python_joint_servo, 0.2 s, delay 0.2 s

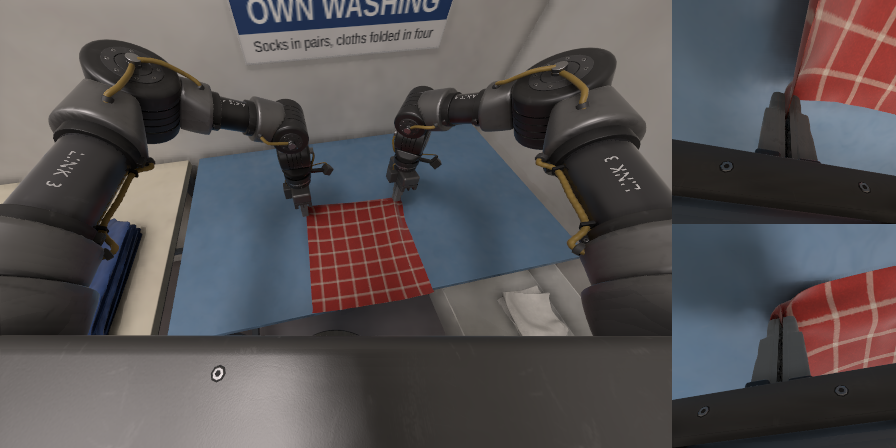R joints 96 13 -126 70 -63 21 47, 592 -197 850, -11 -1 -99, -97 -21 11, 2. L joints 96 8 -122 84 -60 15 -90, 530 97 852, -10 -2 -99, -97 -21 11, 2. Torso joints 735. Base. Head 0 57. Camera 120 0 1417, 54 0 -84, 0 -100 0
right.servo_j([1.668, 0.225, -2.194, 1.227, -1.092, 0.369, 0.818])
right.gripper.move(0.002)
left.servo_j([1.681, 0.133, -2.124, 1.473, -1.045, 0.265, -1.579])
left.gripper.move(0.002)
torso.move(0.735)
base.move(0.000, 0.000, 0.000)
head.move(0.001, 0.999)

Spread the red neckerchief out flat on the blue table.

right.servo_j([1.606, 0.217, -2.186, 1.146, -0.960, 0.213, 0.799])
right.gripper.move(0.003)
left.servo_j([1.643, 0.115, -2.180, 1.400, -0.979, 0.085, -1.616])
left.gripper.move(0.000)
